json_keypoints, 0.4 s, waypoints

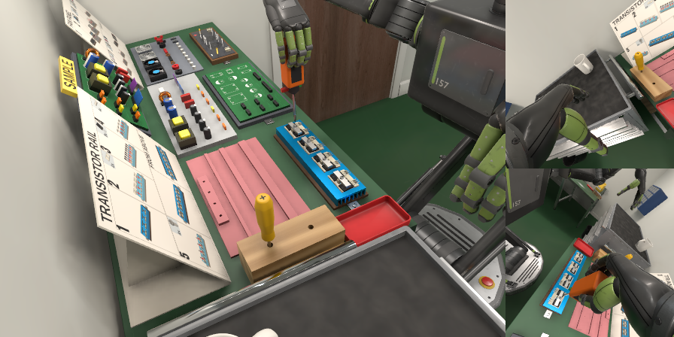R 381 -228 1044, 0 0 -100, 11 99 0, 36, tips 15 21 124, 22 72 125, 4 72 125, -12 72 122, -28 68 109. L 457 287 1125, 0 0 -100, -100 0 0, 96, tips 15 12 123, 21 -106 124, 4 -106 125, -13 -107 122, -28 -104 102. Base. Camera 814 425 1431, -30 -67 -68, -87 49 -10
{"right": {"points": [380.6, -228.9, 1163.5, 377.7, -255.9, 1043.4, 383.7, -200.6, 1043.6], "thumb": [15.2, 21.2, 124.1], "index": [21.7, 71.7, 125.2], "middle": [3.8, 71.9, 125.3], "ring": [-12.0, 71.8, 121.7], "little": [-27.6, 68.2, 109.3]}, "left": {"points": [457.4, 287.0, 1244.6, 399.2, 286.8, 1124.7, 515.2, 286.9, 1124.5], "thumb": [15.0, 12.0, 123.1], "index": [21.1, -105.6, 124.2], "middle": [4.0, -106.2, 125.3], "ring": [-12.6, -106.9, 121.5], "little": [-28.1, -104.4, 102.2]}, "base": [0.0, 0.0, 0.000]}

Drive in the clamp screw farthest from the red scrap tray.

{"right": {"points": [376.6, -233.8, 1158.6, 374.0, -254.0, 1038.6, 378.3, -213.3, 1038.6], "thumb": [16.8, 61.5, 108.1], "index": [19.8, 48.5, 118.1], "middle": [4.9, 59.3, 121.2], "ring": [-12.4, 65.2, 119.9], "little": [-27.5, 68.1, 109.3]}, "left": {"points": [457.6, 287.3, 1244.3, 399.4, 287.1, 1124.4, 515.4, 287.2, 1124.2]}, "base": [-0.3, 0.8, -0.001]}
